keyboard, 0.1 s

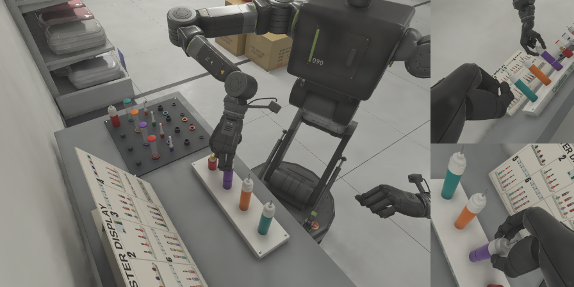R 52 606 513, 0 100 0, -38 0 -93, 22, tips 15 28 124, 24 65 125, 6 65 125, -10 43 56, -22 42 51. L 387 623 371, -79 61 -10, 62 77 -15, 0, tips 35 -65 102, 21 -42 64, 6 -40 64, -10 -38 59, -22 -37 55. Base. Camera 741, 1 72 70, 100 -2 0

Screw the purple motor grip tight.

R> e9 x15
